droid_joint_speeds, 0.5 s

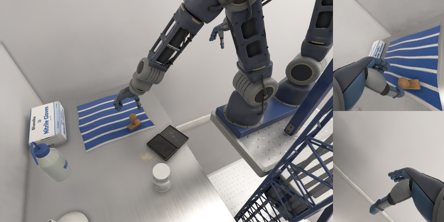R joints -21 4 5 131 -55 19 75, 591 18 190, 0 0 -100, 100 0 0, 81, tips 13 -10 103, 18 89 104, 3 89 105, -11 90 102. L joints 81 20 13 125 98 5 -112, 400 564 120, 0 0 -100, -58 -82 0, 66, tips 13 0 105, 18 -78 105, 3 -79 105, -11 -79 102. Torso joints 580. Camera -163 643 646, 64 -28 -71, -42 -91 -2

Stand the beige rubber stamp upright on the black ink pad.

[0.00, 0.00, 0.00, 0.00, 0.00, 0.00, 0.00, 0.00, 0.000, 0.000, 0.000, 0.000, 0.000, 0.000, 0.000, 0.000, 0.000, 0.000, 0.000, 0.000, -0.23, 0.06, -0.29, 0.02, 0.39, 0.12, -0.37, 0.18, 0.000, 0.000, 0.000, 0.000, 0.000, 0.000, 0.000, 0.000, 0.000, 0.000, 0.000, 0.000, 0.000]
